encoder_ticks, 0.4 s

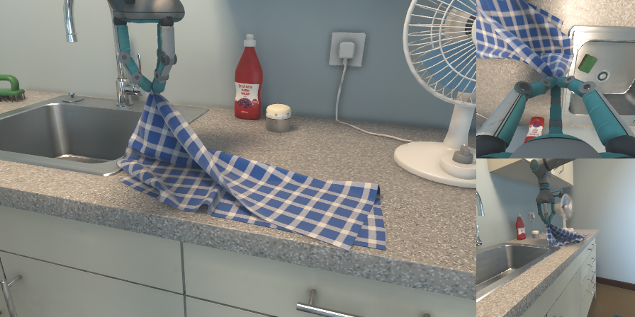R joints -10 21 11 69 0 80 -51, 636 39 1066, 0 0 -100, 48 88 0, 2, tips 0 -11 180, 11 6 180, -8 5 180. Camera 11 -316 1202, 88 26 -39, 29 -96 1
1934,2285,2169,2835,2047,2953,1463,2,0,-11,180,11,6,180,-8,5,180

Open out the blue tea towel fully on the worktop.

1940,2392,2151,2733,2049,2962,1294,0,0,4,171,-7,-4,168,11,-7,168
